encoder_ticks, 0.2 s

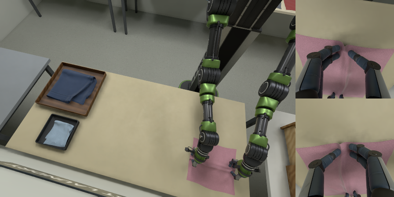R joints -10 46 38 -11 -45 -163, 776 -119 17, 0 1 -100, -100 4 0, 19, tips 0 -18 146, 12 18 146, -12 19 147. L joints -9 48 35 -10 -43 -164, 780 118 17, 0 0 -100, 100 3 0, 19, tips 0 17 145, 12 -19 146, -12 -19 147. Torso joints 607. Base. Camera 975 -393 1016, -46 -10 -88, -26 96 3
1940,2568,2484,1927,1536,193,19,0,-18,146,12,18,146,-12,19,147,1940,2589,2444,1930,1554,186,19,0,17,145,12,-19,146,-12,-19,147,607,0,0,2048

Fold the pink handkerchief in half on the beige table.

1940,2572,2469,1925,1545,196,1,0,-12,145,12,14,146,-12,18,146,1941,2592,2432,1927,1564,189,10,0,12,145,12,-16,146,-12,-14,147,607,0,0,2048
